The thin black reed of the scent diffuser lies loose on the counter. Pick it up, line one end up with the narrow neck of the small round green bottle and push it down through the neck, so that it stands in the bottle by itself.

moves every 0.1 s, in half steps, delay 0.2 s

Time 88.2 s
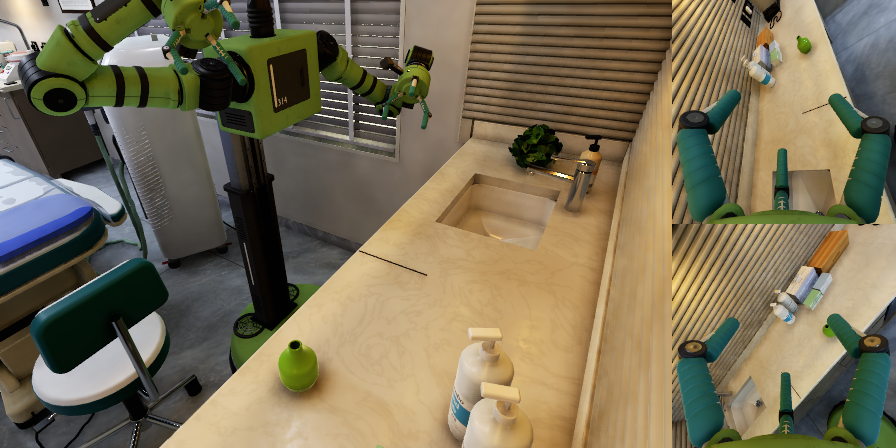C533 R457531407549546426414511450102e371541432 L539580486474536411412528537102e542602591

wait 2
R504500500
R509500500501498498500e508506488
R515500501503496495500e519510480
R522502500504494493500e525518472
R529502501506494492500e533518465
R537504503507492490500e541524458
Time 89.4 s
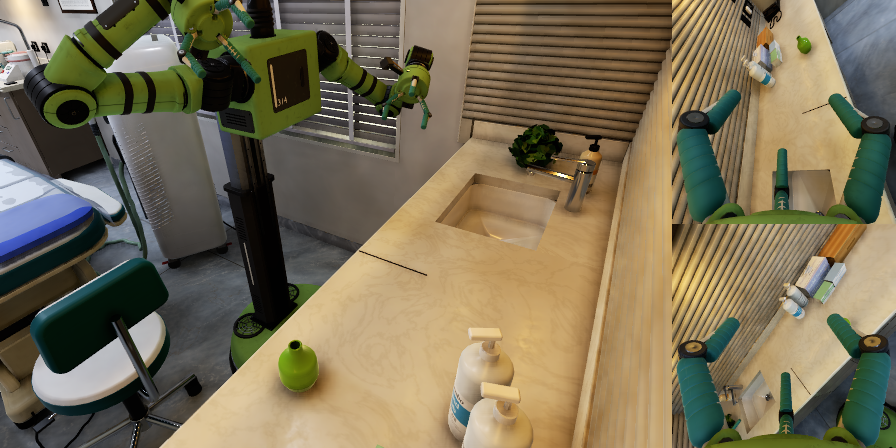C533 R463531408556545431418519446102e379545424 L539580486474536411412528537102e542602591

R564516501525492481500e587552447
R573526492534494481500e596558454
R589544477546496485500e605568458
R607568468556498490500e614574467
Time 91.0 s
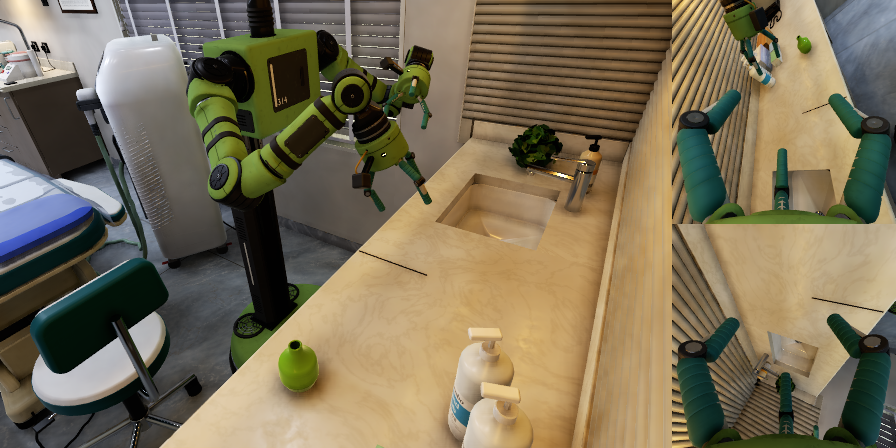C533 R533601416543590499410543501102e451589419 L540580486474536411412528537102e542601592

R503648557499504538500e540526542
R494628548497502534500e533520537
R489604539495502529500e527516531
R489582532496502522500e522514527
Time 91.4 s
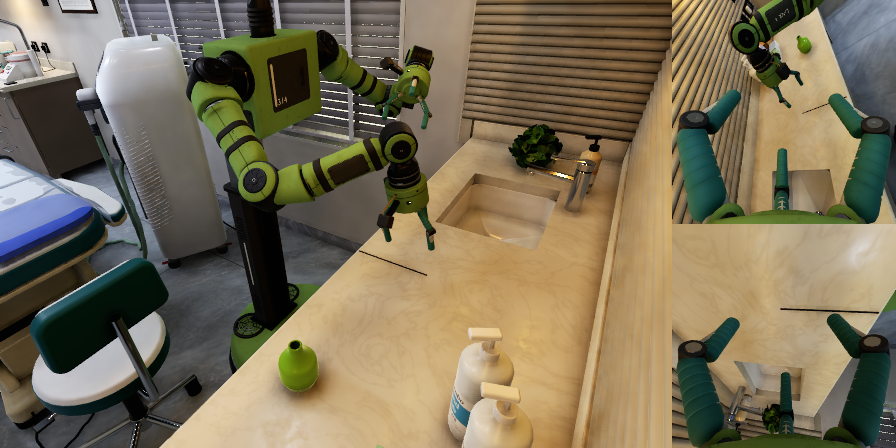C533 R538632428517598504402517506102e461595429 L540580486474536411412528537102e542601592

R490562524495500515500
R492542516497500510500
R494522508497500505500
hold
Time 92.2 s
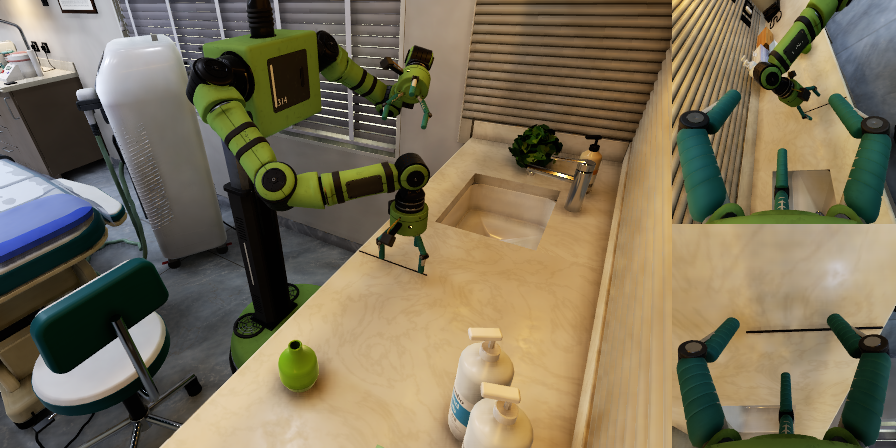C533 R535651435500600500400500507102e466599435 L539580486474536411412528537102e542602591

R499520502500500500460
R497528501500500500460
R499528502500500500460
R498522499500500500469
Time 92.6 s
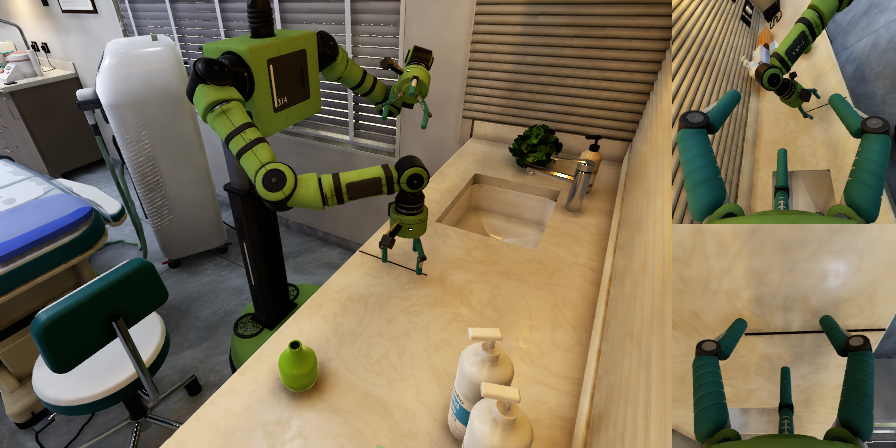C533 R535653436500600500400500507077e466599435 L539580486474536411412528537102e542602591

R500516500
R500508500
hold
hold
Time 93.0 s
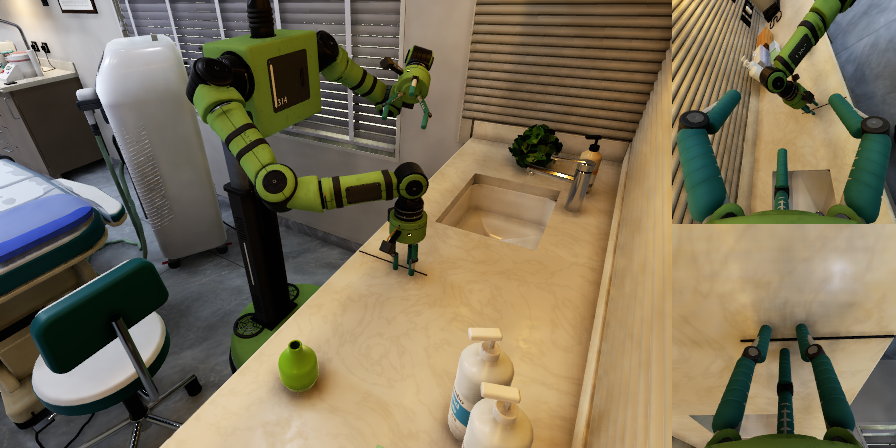C533 R535656436500600500400500507034e465600436 L539580486474536411412528537102e542602591

R500506500500500500466
hold
hold
hold
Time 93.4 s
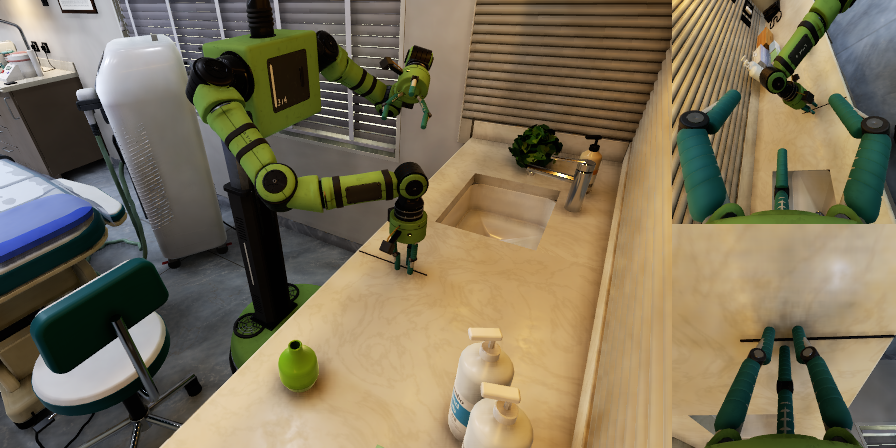C533 R535656436500600500400500507014e466600436 L539580486474536411412528537102e542602591

R501500498
R499490497
R501474498
R501452498
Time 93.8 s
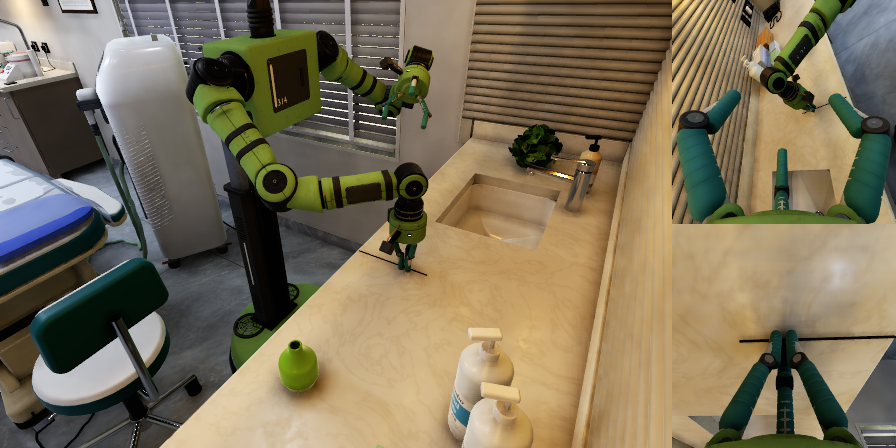C533 R535657436500600500400500507007e466600436 L539580486474536411412528537102e542602591

R502438501
R499452502
R500474500
R500494500
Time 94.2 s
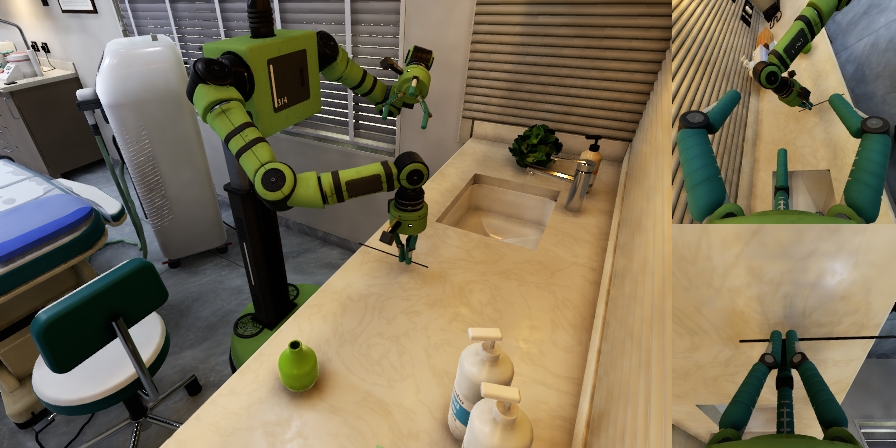C533 R535649436500600499400500507007e466598434 L539580486474536411412528537102e542602591

hold
hold
R497490492504504493500
R494478481507508486500
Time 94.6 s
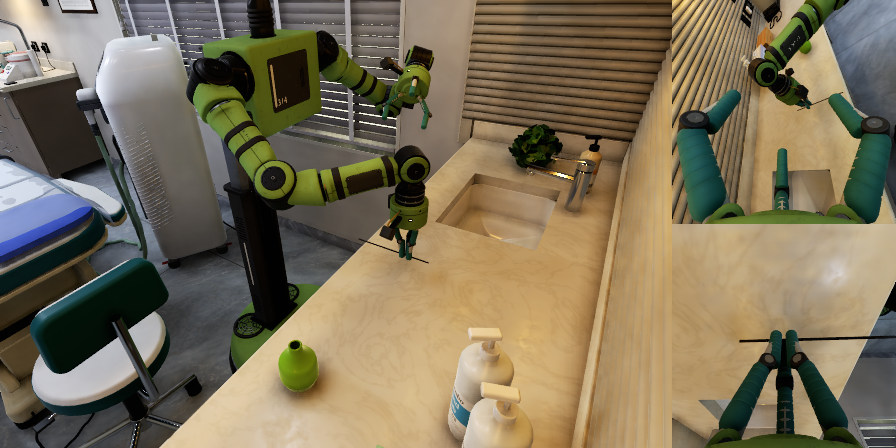C533 R535647436500600499400500507007e466597434 L540580486474536411412528537102e542602591

R488464461510516476500
R484454447509520469500
R476448435509524464500
R473446429505526462500
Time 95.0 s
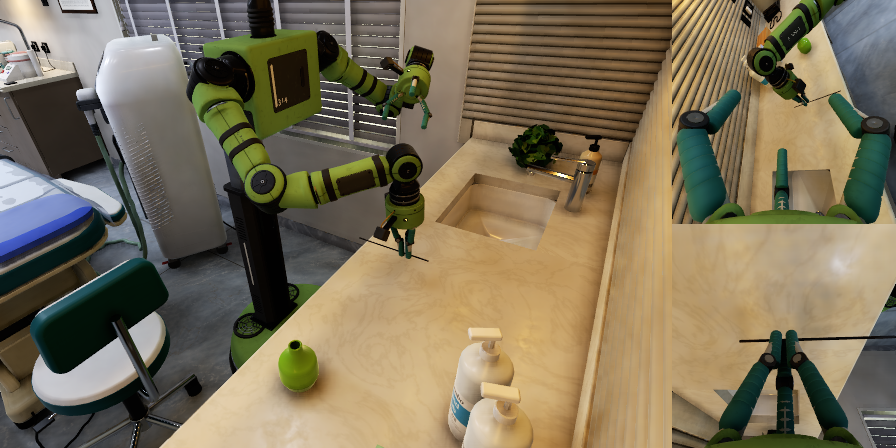C533 R534643432509600503401509513007e462598431 L540580486474536411412528537102e542602591

R466448421503528463500
R461448416498528463500
R455448411494528466500
R449446408492528467500
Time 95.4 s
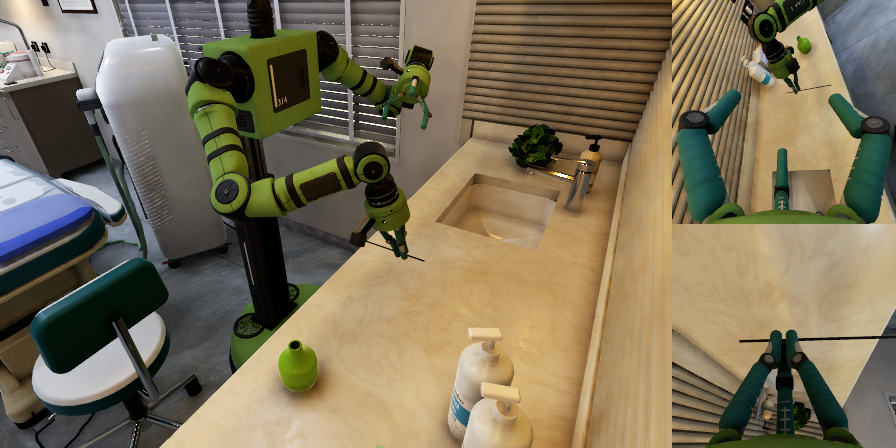C533 R529634419531595502409530528007e447599424 L540580486474536411412528537102e542602591

R444448405486526469500
R440450405484526470500
R435450406478524471500
R432450408478524473500e400480500
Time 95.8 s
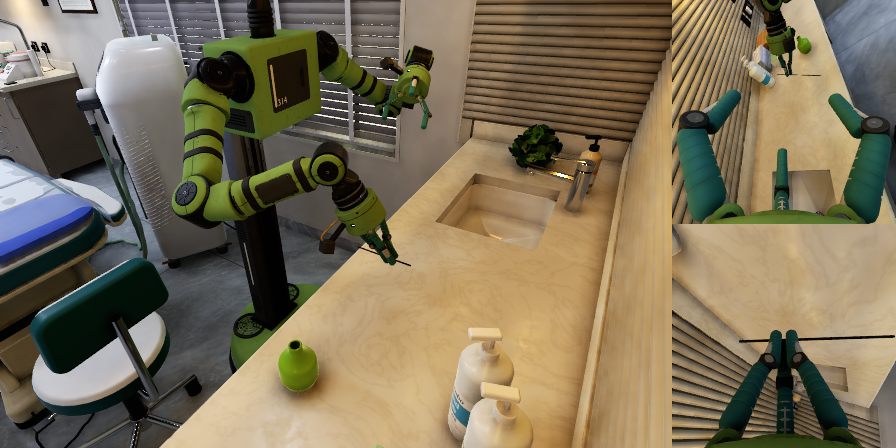C533 R521625403549587490422549540007e429597419 L539580486474536411412528538102e542602591

R430448407473522473500
R428450411472522475500
R427448413467518477500
R427450417466516479500
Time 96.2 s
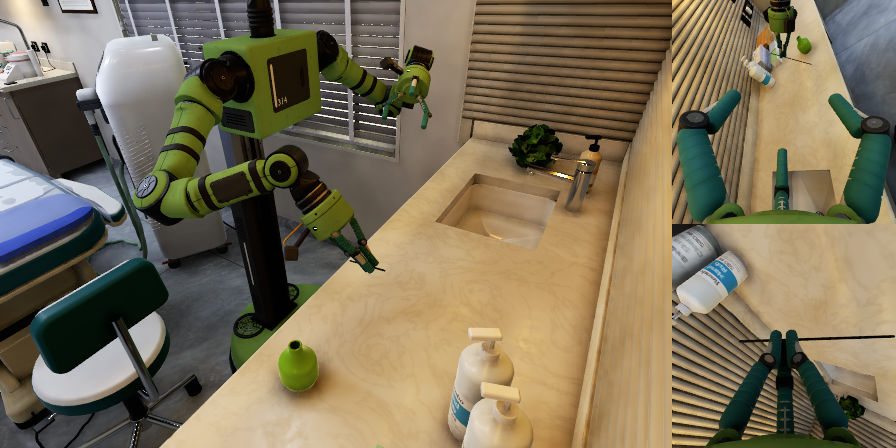C533 R509616387560575471438566542007e411594419 L539580486474536411412528538102e542602591

R428450424461514481500
R432452431461512481500
R434454439457508483500
R436456444456504485500
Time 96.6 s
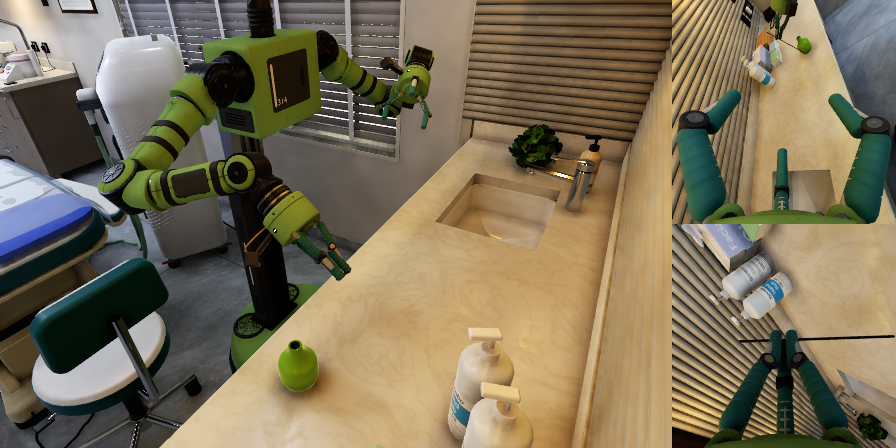C533 R496607373565558452451581532007e395588421 L539580486474536411412528538102e542602591

R441460453455502487500
R444464459455500487500
R452470472454496489500
R457478479455494491500e476538553
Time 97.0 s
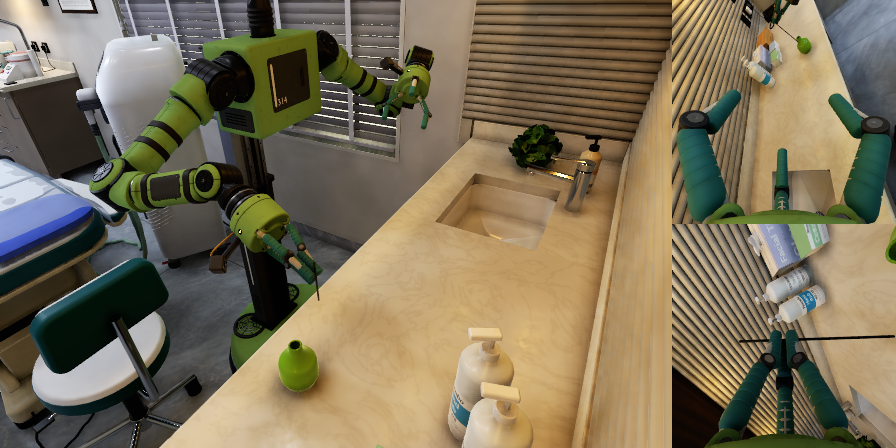C533 R486599364569538438459591510007e386591429 L539580486474536411412528538102e542602591

R463488489455490491500e481538551
R470496494457488492500e484534546
R477506502461486494500e483518534
R484510505466486497500e483500521
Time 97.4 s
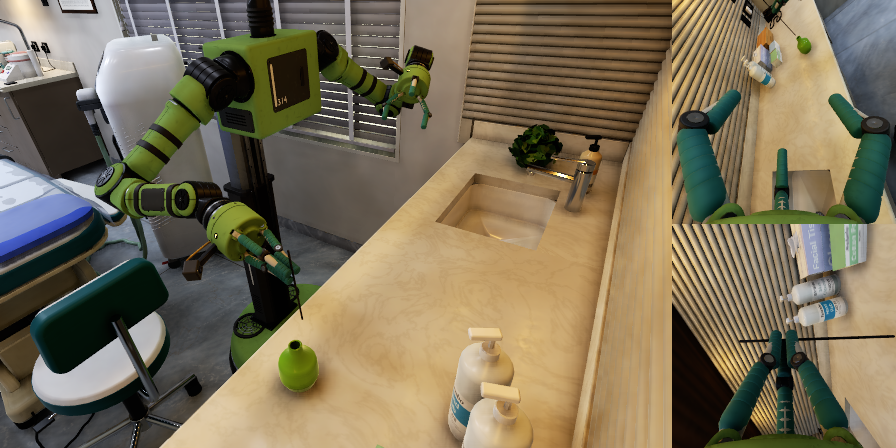C533 R478595360573516434465592484007e381597438 L539580486474536411412528537102e542601591

R490514506474488498500e484490510
R493512505481490497500
hold
R499504502
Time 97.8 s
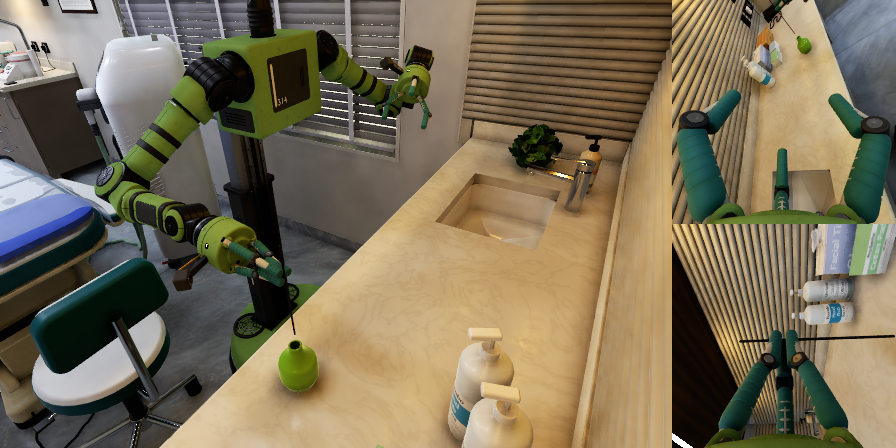C533 R475597361578502438469588463007e378599442 L539580486474536411412528537102e542601591

hold
hold
R499512502
R498524504
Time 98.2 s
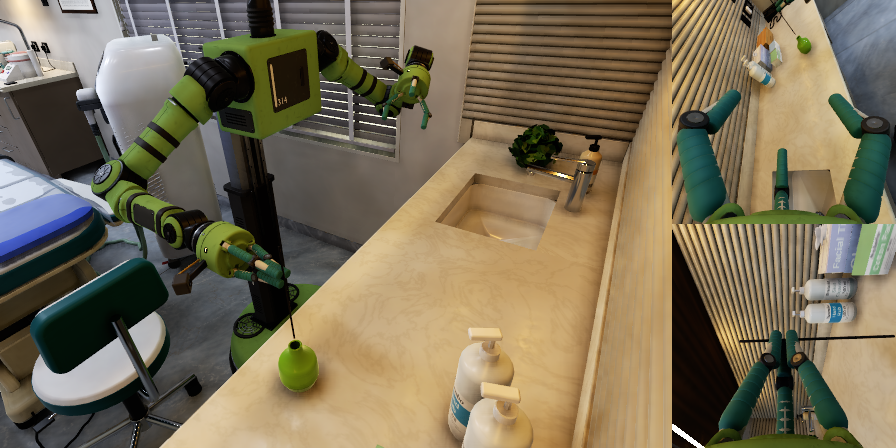C533 R475598361580500439470587460007e377597442 L539580486474536411412528537102e542602591

R498536504
R499540502
R500546500
R501556498
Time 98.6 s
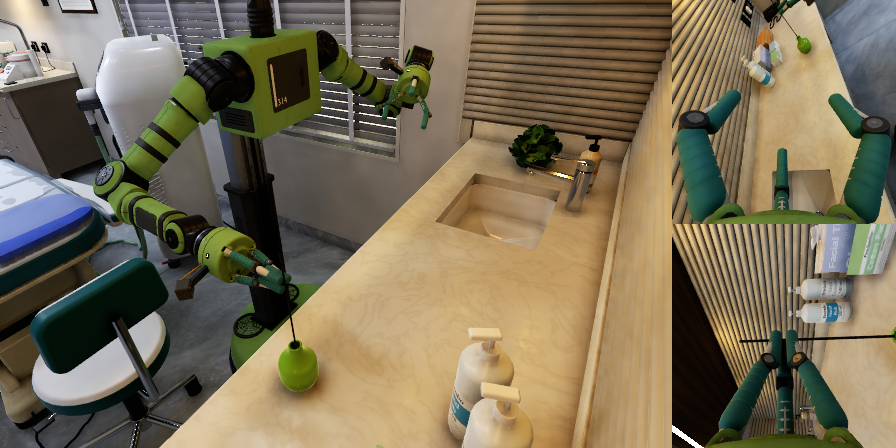C533 R475602362580500439470587460007e377598443 L539580486474536411412528537102e542602591

R500564500
R500570500
R499568502
R500562500
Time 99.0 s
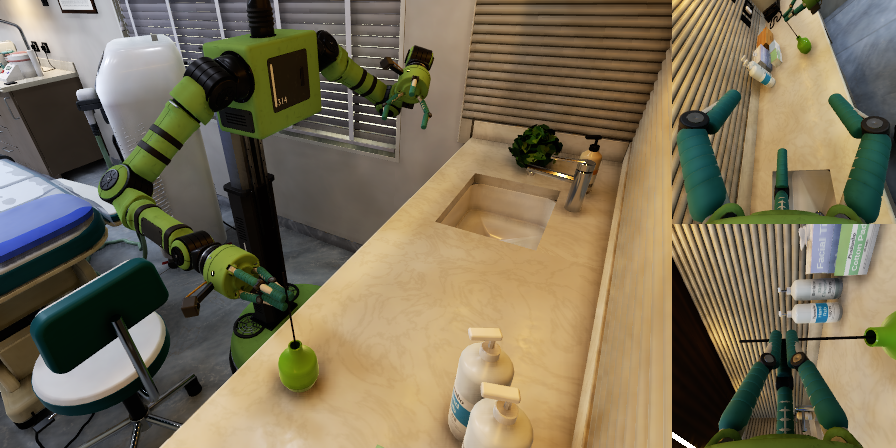C533 R475611362580499439470587460007e379600444 L539580486474536411412528537102e542602591

R500550500
R500538500
R500526500
R500518500
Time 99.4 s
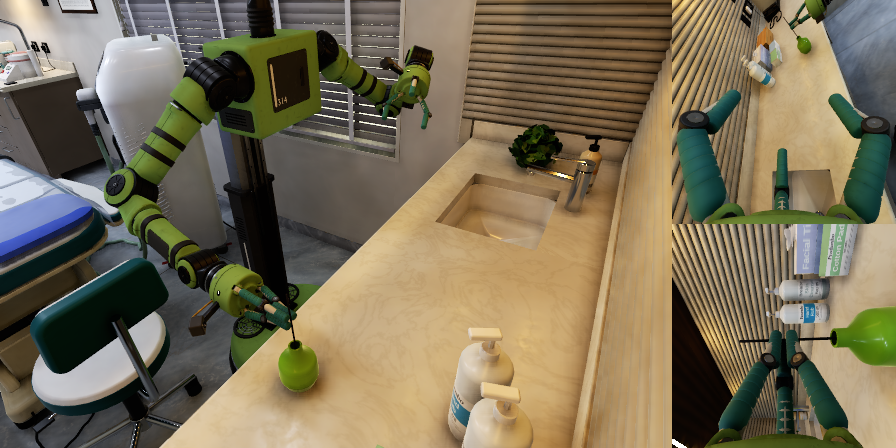C533 R475622362580499439470587460007e381603444 L539580486474536411412528537102e542602591

hold
hold
hold
hold
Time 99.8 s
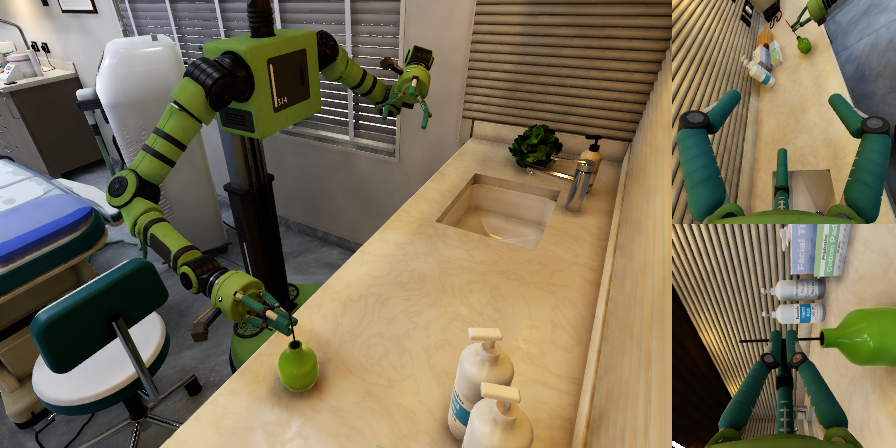C533 R475624362580499439470587460007e382604443 L539580486474536411412528537102e542602591

R500504500
hold
hold
R500504500500500500525
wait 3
R497498501500500500504
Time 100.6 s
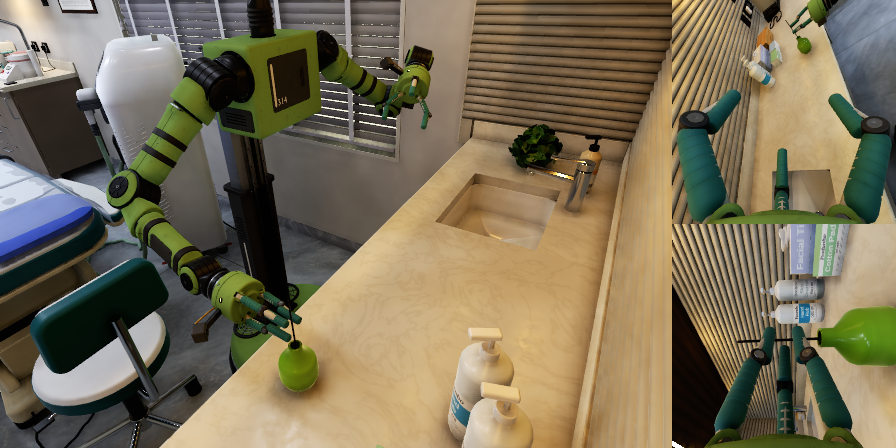C533 R475625362579499439470587460032e382604443 L539580486474536411412528537102e542602591

R490496506
R479494514499500502506
R462486528
R447474539500500500511
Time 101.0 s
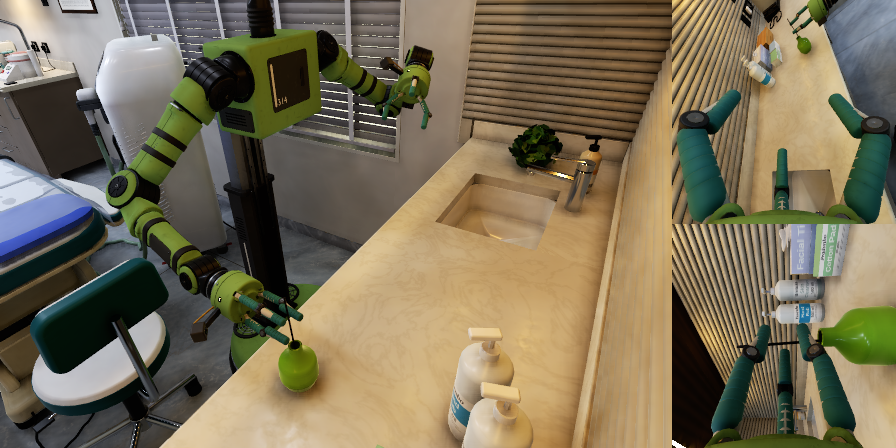C533 R474625362579499439470587460039e382604444 L540580486474536411412528537102e542602591

R438458545
R437446547501500498507
R447444539
R461450530
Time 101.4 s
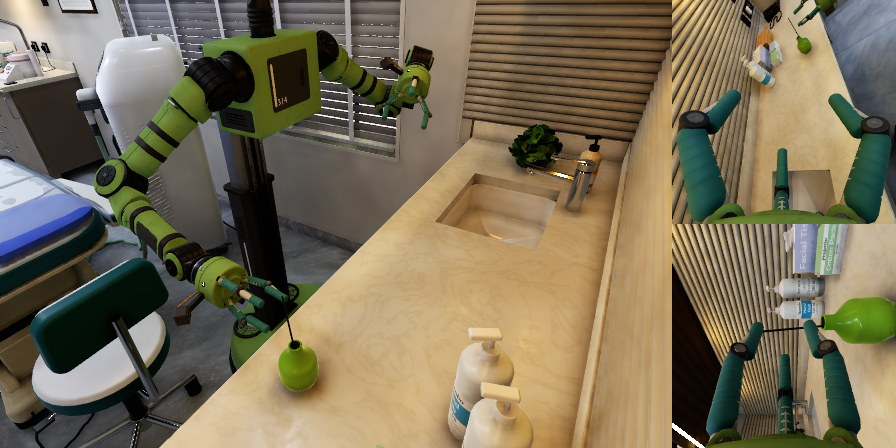C533 R465620369579500439470586460057e374600449 L539580486474536411412528537102e542602591

R479466516
hold
R497496501
R500500500
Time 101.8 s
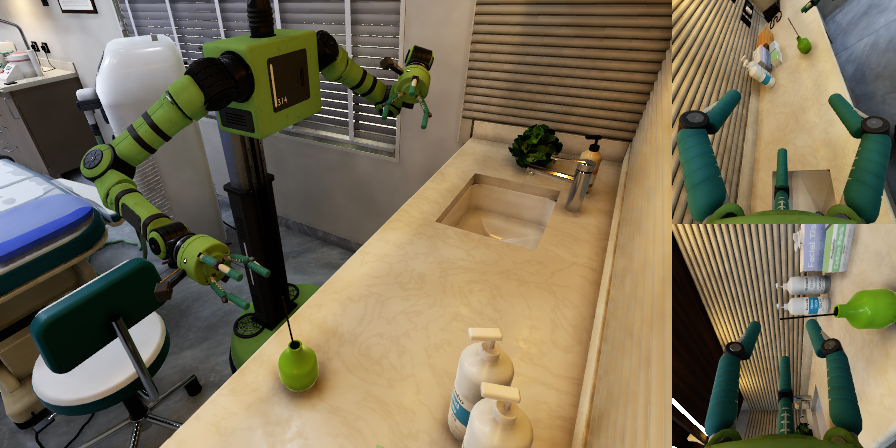C533 R459612374579500439470587460059e365593456 L539580486474536411412528537102e542602591

hold
hold
hold
hold
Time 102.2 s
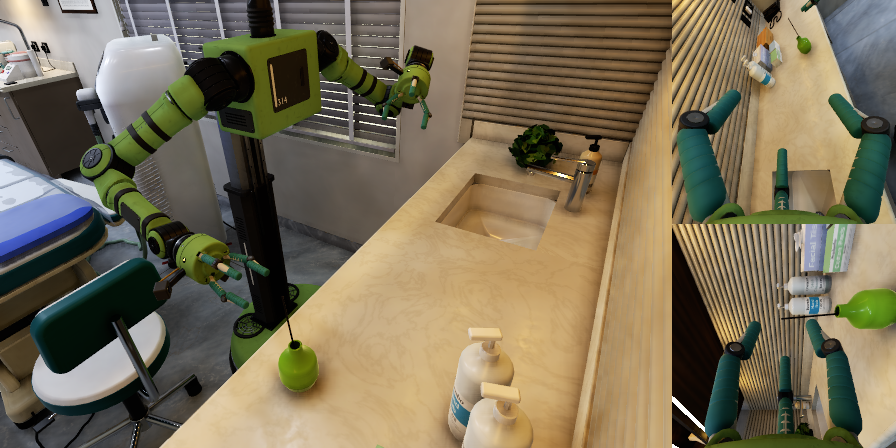C533 R459612374579500439470587460059e365593456 L539580486474536411412528537102e542602591

R500500500
hold
hold
